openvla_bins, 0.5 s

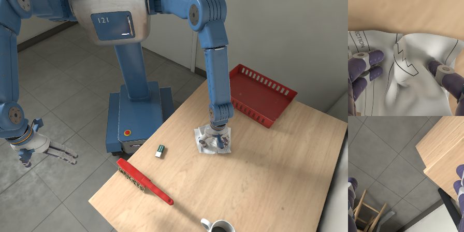R -407 148 650, 2 62 78, 99 -11 6, 126, tips 0 -75 146, 12 74 147, -12 74 147. L 175 127 881, 4 62 78, -100 5 1, 59, tips 0 38 145, 12 -37 147, -12 -39 147. Camera 799, -2 -61 -80

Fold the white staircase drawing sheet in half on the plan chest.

128 128 128 128 128 128 255 128 128 128 128 128 128 128 128 128 128 128 128 128 128 128 66 128 118 126 128 136 126 128 134 126
